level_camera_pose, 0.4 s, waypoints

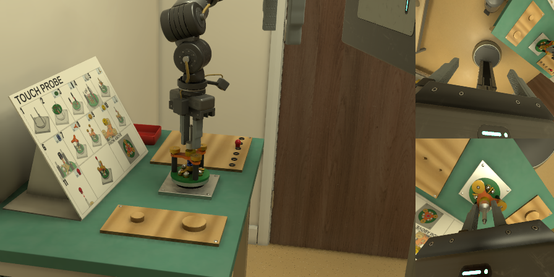R -27 482 1296, 0 100 0, 70 0 -72, 29. L 114 140 875, 0 100 0, -18 0 98, 110. Camera 592, 1 34 94, 100 -3 0
R493620574500600500570500428029 L529535469500600500482500598110

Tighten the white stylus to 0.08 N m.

R493620574500600500597500523029
